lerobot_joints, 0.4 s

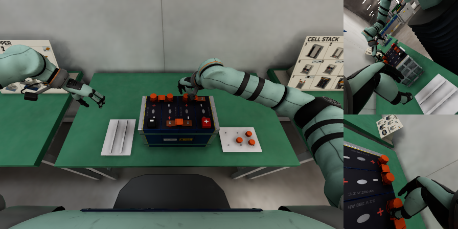R joints 57 42 -57 104 69 -76 55, 491 -54 237, 0 -1 -100, 80 60 -1, 22, tips 10 14 105, 13 60 105, 5 37 62. L joints 55 85 -61 104 145 -71 -51, 404 295 281, 0 0 -100, -1 100 0, 38, tips 13 -14 104, 18 -65 105, 3 -65 105. Torso joints 328. Base. Head 0 54. Camera 90 2 704, 54 0 -84, 0 -100 0
{"right_j1.pos": 57.4, "right_j2.pos": 41.5, "right_j3.pos": -57.4, "right_j4.pos": 104.2, "right_j5.pos": 69.2, "right_j6.pos": -75.6, "right_j7.pos": 55.4, "right_grip.pos": 28, "right_thumb_x.pos": 9.6, "right_thumb_y.pos": 13.7, "right_thumb_z.pos": 104.6, "right_index_x.pos": 12.9, "right_index_y.pos": 60.4, "right_index_z.pos": 105.5, "right_middle_x.pos": 5.3, "right_middle_y.pos": 36.5, "right_middle_z.pos": 62.5, "left_j1.pos": 54.8, "left_j2.pos": 84.8, "left_j3.pos": -61.3, "left_j4.pos": 104.2, "left_j5.pos": 145.0, "left_j6.pos": -71.0, "left_j7.pos": -50.8, "left_grip.pos": 47, "left_thumb_x.pos": 12.6, "left_thumb_y.pos": -14.2, "left_thumb_z.pos": 104.3, "left_index_x.pos": 17.7, "left_index_y.pos": -64.6, "left_index_z.pos": 105.5, "left_middle_x.pos": 3.1, "left_middle_y.pos": -64.6, "left_middle_z.pos": 105.1, "t1.pos": 327.8, "forward.pos": 0.0, "left.pos": 0.0, "turn_left.pos": 0.0, "pan.pos": -0.1, "tilt.pos": 54.4}

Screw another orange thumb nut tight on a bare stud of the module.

{"right_j1.pos": 57.0, "right_j2.pos": 43.2, "right_j3.pos": -56.9, "right_j4.pos": 103.4, "right_j5.pos": 72.7, "right_j6.pos": -71.8, "right_j7.pos": 46.7, "right_grip.pos": 2, "right_thumb_x.pos": 14.6, "right_thumb_y.pos": 24.7, "right_thumb_z.pos": 103.7, "right_index_x.pos": 12.8, "right_index_y.pos": 60.1, "right_index_z.pos": 105.6, "right_middle_x.pos": 5.2, "right_middle_y.pos": 36.6, "right_middle_z.pos": 61.8, "left_j1.pos": 54.8, "left_j2.pos": 84.8, "left_j3.pos": -61.3, "left_j4.pos": 104.1, "left_j5.pos": 145.0, "left_j6.pos": -71.1, "left_j7.pos": -50.8, "left_grip.pos": 47, "left_thumb_x.pos": 12.7, "left_thumb_y.pos": -13.9, "left_thumb_z.pos": 104.3, "left_index_x.pos": 17.7, "left_index_y.pos": -64.6, "left_index_z.pos": 105.4, "left_middle_x.pos": 3.1, "left_middle_y.pos": -64.3, "left_middle_z.pos": 105.1, "t1.pos": 327.8, "forward.pos": 0.0, "left.pos": 0.4, "turn_left.pos": 0.0, "pan.pos": -0.1, "tilt.pos": 54.4}
